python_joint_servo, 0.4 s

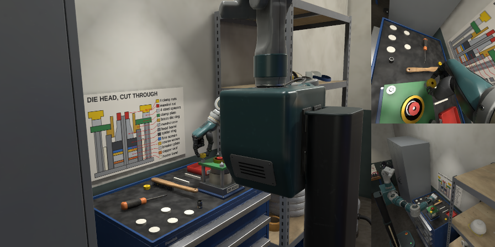R joints 107 74 -115 101 114 -50 -40, 512 -281 164, 1 -2 -100, 57 82 -1, 12, tips 14 28 124, 15 65 125, 7 45 63, -10 42 56, -22 42 51. Torso joints 848. Base. Camera -296 634 496, 69 -70 -16, -72 -70 -4
arm.servo_j([1.869, 1.294, -2.008, 1.765, 1.998, -0.870, -0.690])
arm.gripper.move(0.012)
arm.move_thumb(0.014, 0.028, 0.124)
arm.move_index(0.015, 0.065, 0.125)
arm.move_middle(0.007, 0.045, 0.063)
arm.move_ring(-0.010, 0.042, 0.056)
arm.move_little(-0.022, 0.042, 0.051)
torso.move(0.848)
base.move(0.000, 0.000, 0.000)

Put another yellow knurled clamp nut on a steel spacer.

arm.servo_j([1.855, 1.289, -2.010, 1.762, 1.997, -0.856, -0.695])
arm.gripper.move(0.000)
arm.move_thumb(0.017, 0.049, 0.117)
arm.move_index(0.018, 0.045, 0.118)
arm.move_ring(-0.011, 0.041, 0.057)
